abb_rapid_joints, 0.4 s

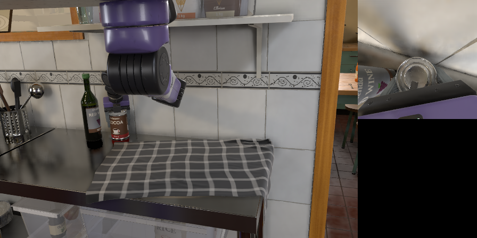R joints -50 68 -74 68 -132 77 -140, 437 729 945, 11 41 -91, 97 -26 0, 79. Torso joints 478. Camera 56 -740 1416, 41 86 -30, 90 -44 -5
MoveAbsJ [-50.1,68.1,-73.7,68.2,-132.4,76.6,-140.2], vmax, fine, tool0;
g_MoveTo 78.9;
Set_torso [478.0];

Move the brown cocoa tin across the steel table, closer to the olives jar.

MoveAbsJ [-47.1,68.0,-73.0,78.2,-133.1,83.0,-136.1], vmax, fine, tool0;
g_MoveTo 66.4;
Set_torso [479.1];
